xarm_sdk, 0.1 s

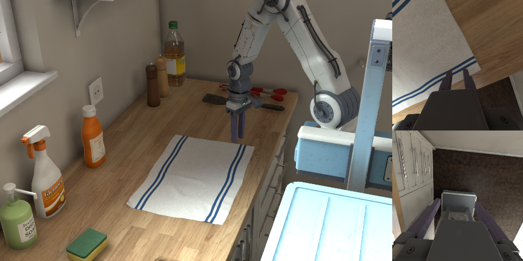R 607 54 1109, 0 0 -100, 0 -100 0, 80. L 431 493 975, -1 0 -100, 92 -39 -1, 24. Camera -1005 106 1850, 81 30 -50, 34 -94 -2
right.set_servo_cartesian([606.6, 53.9, 1109.1, 180.0, 0.0, 0.0])
right.set_gripper_position(850)
left.set_servo_cartesian([431.1, 492.8, 975.3, -179.3, 0.1, 67.0])
left.set_gripper_position(260)

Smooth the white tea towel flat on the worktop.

right.set_servo_cartesian([606.5, 53.9, 1109.2, 180.0, 0.0, 0.0])
left.set_servo_cartesian([475.4, 466.5, 962.1, -179.8, 0.0, 68.5])
